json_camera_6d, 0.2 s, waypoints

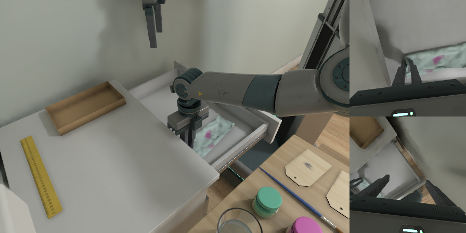R -72 -317 849, 4 72 69, 11 -69 71, 128. L 44 104 747, 1 73 68, 78 -43 45, 16. Camera 1268, -4 -72 -69
{"right": {"position": [-0.072, -0.317, 0.849], "rotation": [-0.993, -0.044, 0.106, 0.106, -0.695, 0.712], "gripper": 0.128}, "left": {"position": [0.044, 0.104, 0.747], "rotation": [-0.622, -0.526, 0.580, 0.783, -0.429, 0.451], "gripper": 0.016}}

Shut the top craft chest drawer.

{"right": {"position": [-0.072, -0.317, 0.849], "rotation": [-0.994, -0.044, 0.105, 0.106, -0.694, 0.712], "gripper": 0.128}, "left": {"position": [0.049, 0.075, 0.729], "rotation": [-0.623, -0.526, 0.579, 0.782, -0.429, 0.452], "gripper": 0.016}}
